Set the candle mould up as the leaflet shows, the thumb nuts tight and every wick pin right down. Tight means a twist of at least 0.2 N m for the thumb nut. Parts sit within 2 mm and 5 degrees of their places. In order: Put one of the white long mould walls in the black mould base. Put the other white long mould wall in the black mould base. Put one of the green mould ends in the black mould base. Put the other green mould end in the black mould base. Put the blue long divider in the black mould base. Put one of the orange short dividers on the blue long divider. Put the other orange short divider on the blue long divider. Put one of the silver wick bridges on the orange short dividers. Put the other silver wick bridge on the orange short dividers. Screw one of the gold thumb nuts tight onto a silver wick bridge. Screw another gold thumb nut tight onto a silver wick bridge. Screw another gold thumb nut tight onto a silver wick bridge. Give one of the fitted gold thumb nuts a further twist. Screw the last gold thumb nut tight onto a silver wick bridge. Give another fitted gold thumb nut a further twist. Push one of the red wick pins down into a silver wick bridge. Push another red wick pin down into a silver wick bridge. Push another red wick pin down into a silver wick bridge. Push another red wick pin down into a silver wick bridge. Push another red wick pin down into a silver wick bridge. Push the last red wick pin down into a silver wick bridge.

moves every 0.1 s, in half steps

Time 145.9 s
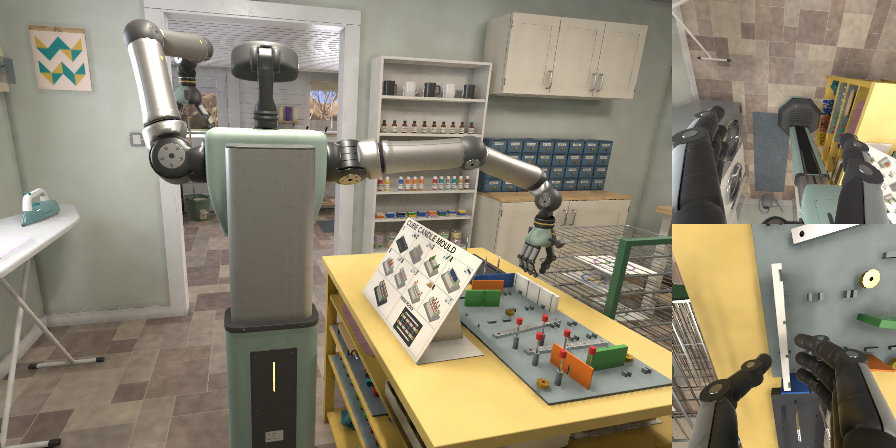C516 R668619559499600500403499478026t500477645i523521647m500521647r477521647e595524540 L371516619500600501598500522126t500576645i523426647m500426647r477426647e366456540

R492470496500526500500
R492474495500538500500
R492488495500548500500i500501500
R492496495500562500500
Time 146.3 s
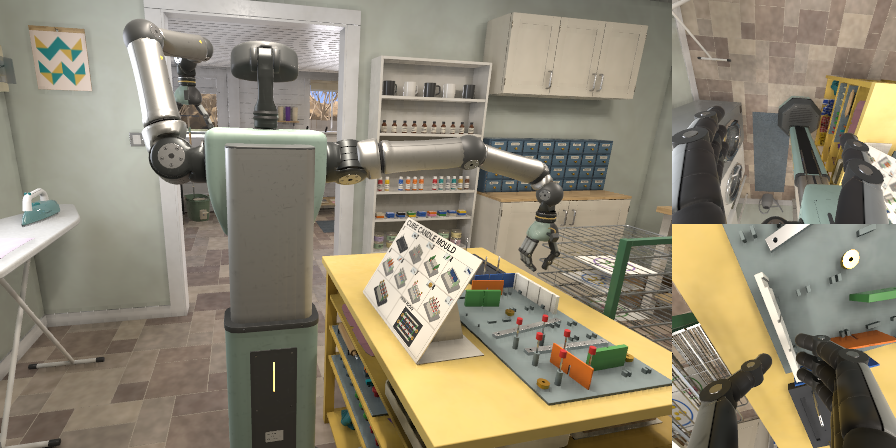C516 R668614558499600500400499509027t500477645i523522647m500522647r477522647e594524541 L370516619500600501598500522126t500576645i523426647m500426647r477426647e366456540

R490500497500572500500
R490500495500580500500
R491500493499588498500e498528537
R489498493499588498500e497522533
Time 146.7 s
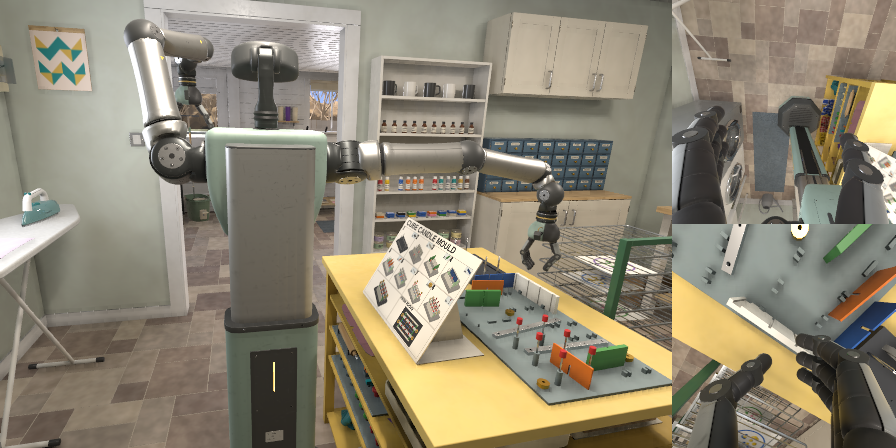C516 R669614558499600500424499565027t500477645i523522647m500522647r477522647e595527543 L371516619500600501598500522126t500576645i523426647m500426647r477426647e366456540

R489498493500590500500e498520537
R489498493500590500500
R489500493500590500500
R489500498499590498500
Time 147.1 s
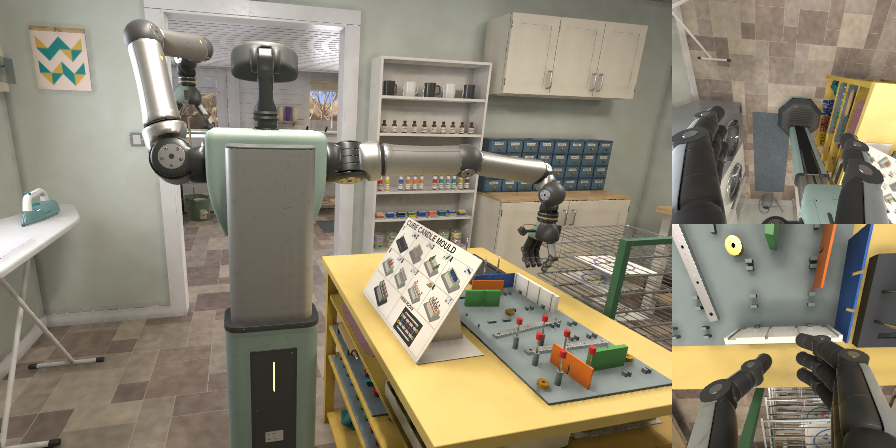C516 R669614558498600500481499598027t500477645i523522647m500522647r477522647e595530546 L370516619500600501598500522126t500576645i523426647m500426647r477426647e367456540

R488498496499590498500
R489498493499590498500
R489498493500588500500
R487498494500588500500
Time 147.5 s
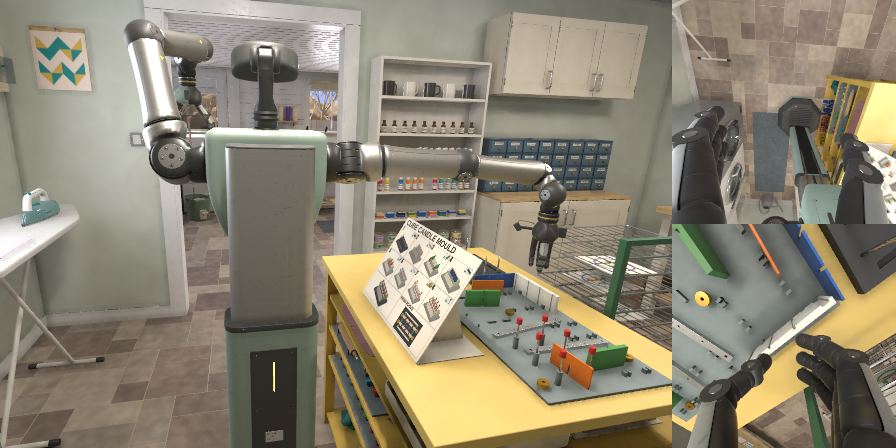C516 R669614557497600500546501589027t500477645i523522647m500522647r477522647e594534551 L370516619500600501598500522126t500576645i523426647m500426647r477426647e366456540

R489498493499588498500
R490500495499584498500
R489500493499578498500
R489504493499566498500
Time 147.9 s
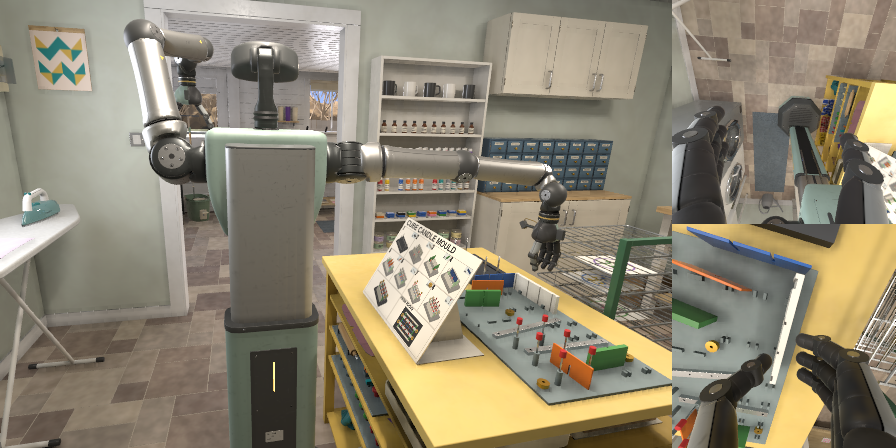C516 R669615557497600500589502546027t500477645i523522647m500522647r477522647e594535552 L370516619500600501598500522126t500576645i523426647m500426647r477426647e366456540

R490510495501554497500e502498495
R488520496502538499500e502494487
R488524496502522499500
R488516496
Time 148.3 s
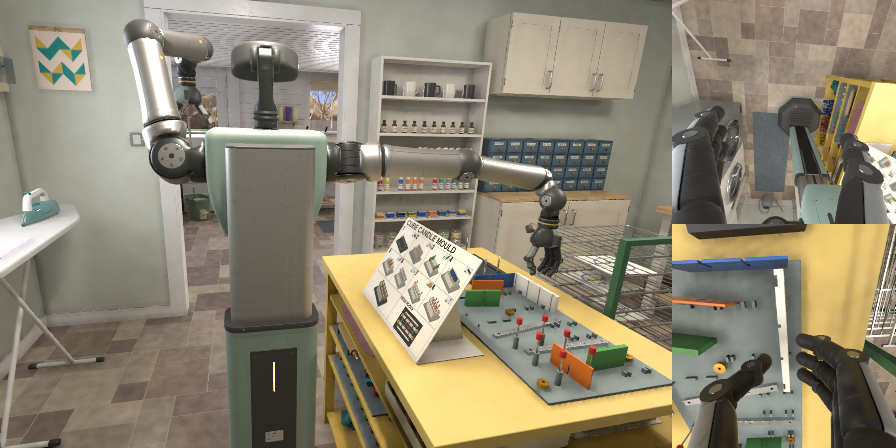C516 R669619557497600501597502524027t500477645i523522647m500522647r477522647e595533547 L370516619500600501598500522126t500576645i523426647m500426647r477426647e366456540

R489504498
hold
hold
hold
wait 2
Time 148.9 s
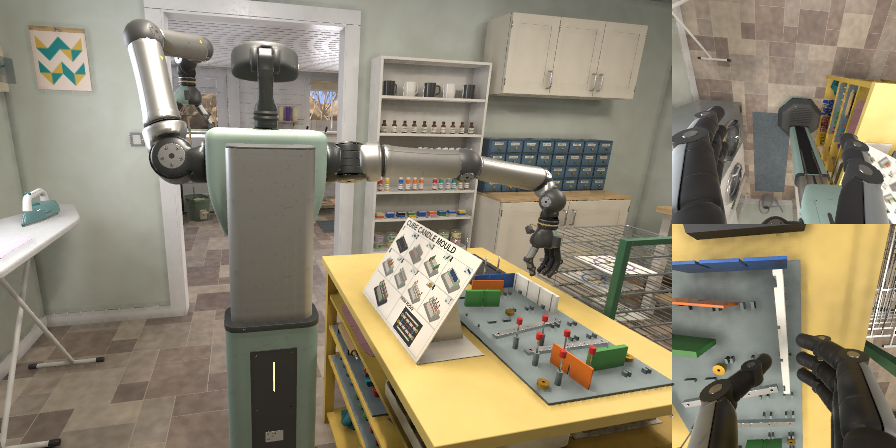C516 R670619557497600501597502524027t500477645i523522647m500522647r477522647e595533547 L370516619500600501598500522126t500576645i523426647m500426647r477426647e366456540

hold
R488496496
hold
hold
hold
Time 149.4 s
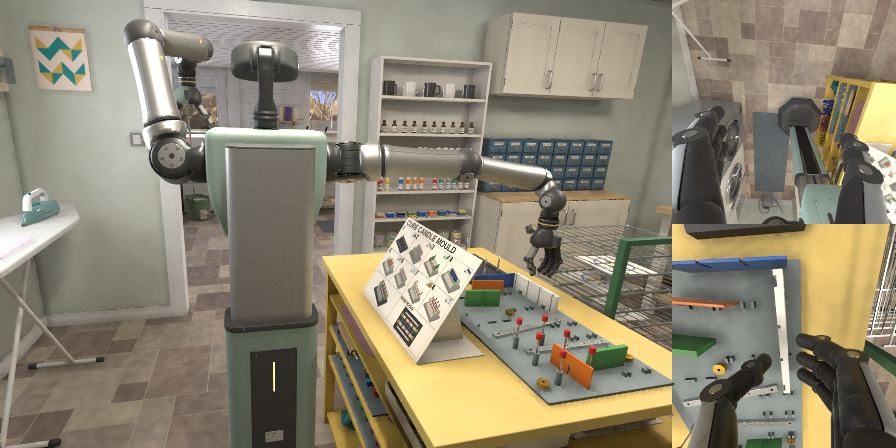C516 R670619557498600501597502524027t500477645i523522647m500522647r477522647e595533547 L370516619500600501598500522126t500576645i523426647m500426647r477426647e366456540

R488516496499502498500
R487538498499502496500
R485554501
R489560498501500496500
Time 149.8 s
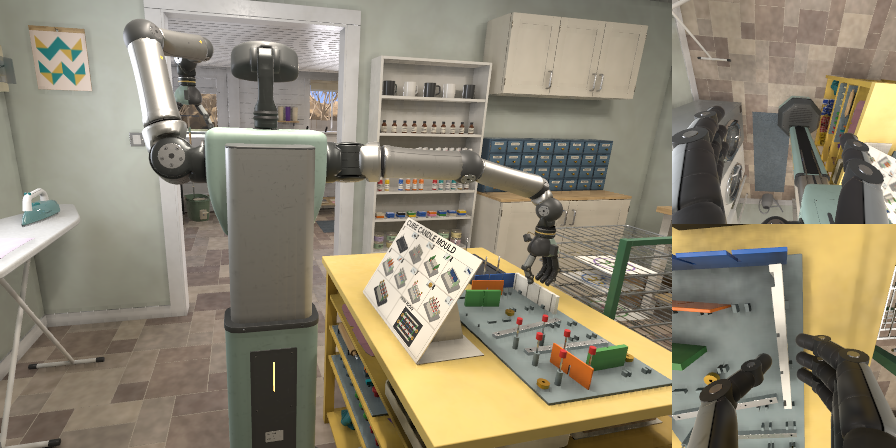C516 R669629557499600500597501523027t500477645i523522647m500522647r477522647e595534544 L370516619500600501598500522126t500576645i523426647m500426647r477426647e366456540

R489554498e499514504
R489538498e500506513
R488526496e501508519
R488518496e499512520
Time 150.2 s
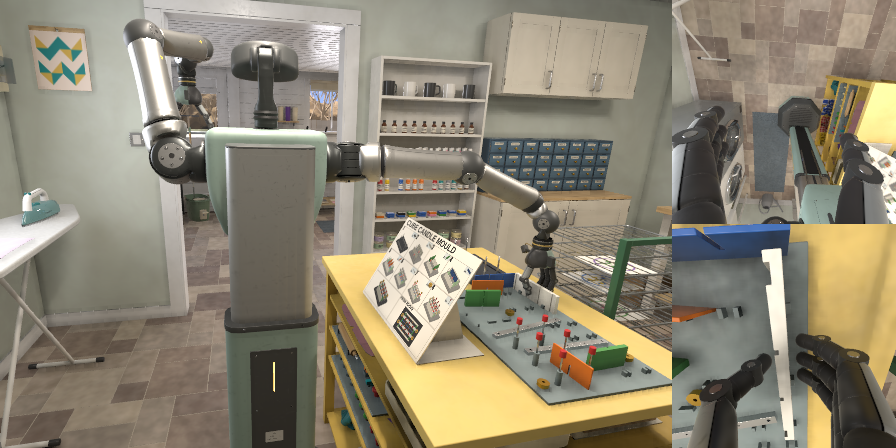C516 R669637557500600500597500523027t500477645i523522647m500522647r477522647e595535542 L370516619500600501598500522126t500576645i523426647m500426647r477426647e366456540

R490510497
R490500497
hold
hold
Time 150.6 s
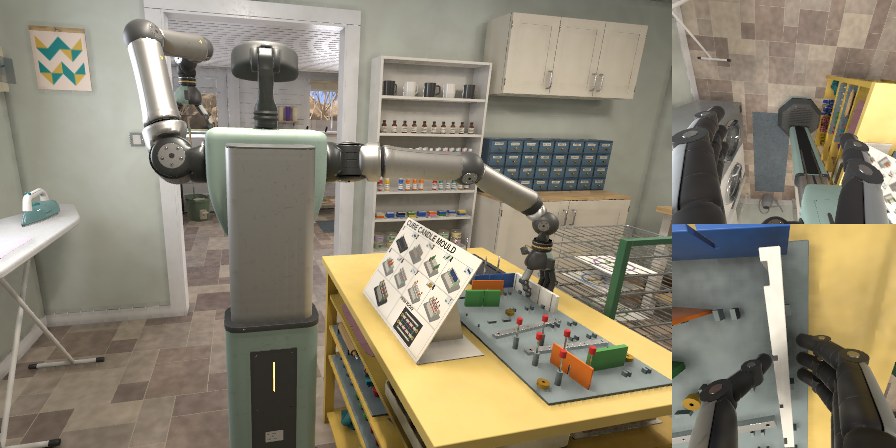C516 R669638557500600500597500523027t500477645i523522647m500522647r477522647e595535542 L371516619500600501598500522126t500576645i523426647m500426647r477426647e366456540

Rt500503500i500498500m500497500r500498500
Rt500506500i500495500m500494500r500494500
Rt500506500i500495500
Rt500506500i500495500m500494500r500494500
Rt500506500i500494500m500494500r500494500
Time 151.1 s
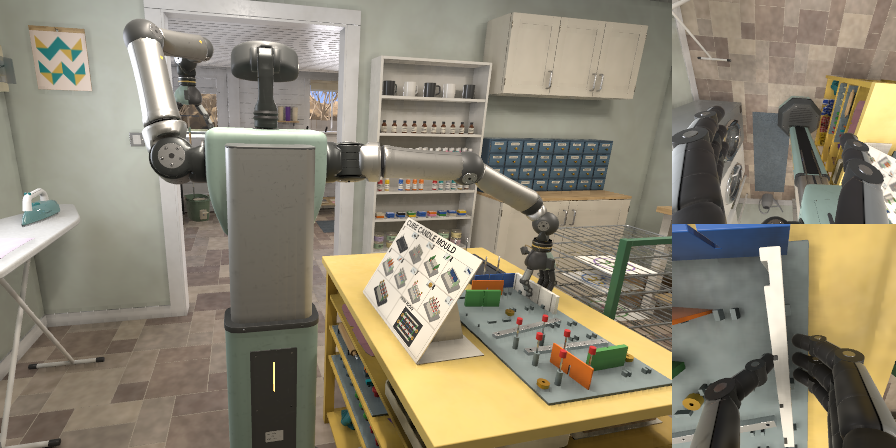C516 R669638557500600500597500523016t500482645i523517647m500516647r477516647e595535542 L370516619500600501598500522126t500576645i523426647m500426647r477426647e366456540

Rt500506500i500494500m500494500r500494500
Rt500506500i500494500m500494500r500494500
Rt500501500i500494500m500496500r500494500
Rt500501499i500497499m500499499r500499499
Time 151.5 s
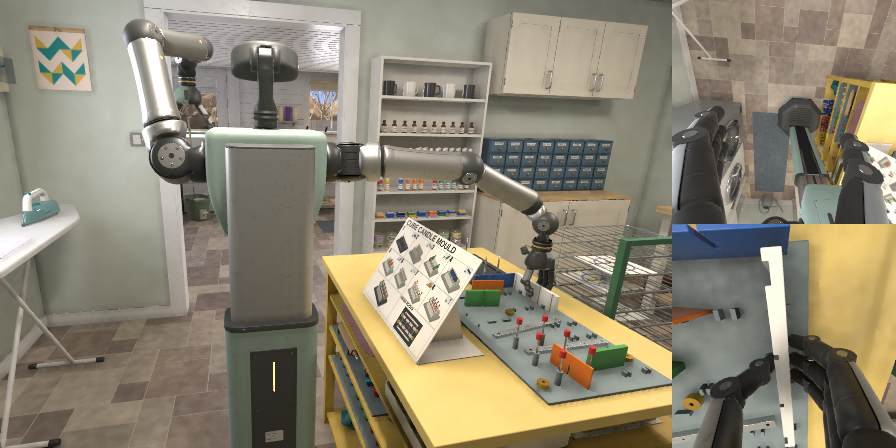C516 R669638557500600500597500523009t500485646i523512647m500512648r477512648e595535542 L370516619500600501598500522126t500576645i523426647m500426647r477426647e366456540

Rt500507497m500496498r500497498
Rt500512495i500497498m500495498r500496498
Rt500515494i500495498m500493498r500494498
hold
